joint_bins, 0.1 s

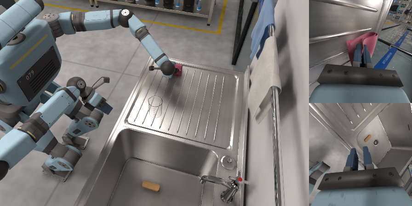R joints 99 39 -94 122 -120 78 23, 557 -119 1035, 61 11 -79, 74 -45 50, 17. L joints 94 25 -112 66 70 -107 38, 737 345 925, -7 72 -69, 4 70 72, 3. Torso joints 217. Camera 944 -663 1831, -19 62 -76, 96 29 0

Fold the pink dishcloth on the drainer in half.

128 128 128 128 128 128 128 46 128 128 128 128 128 128 128 37 128
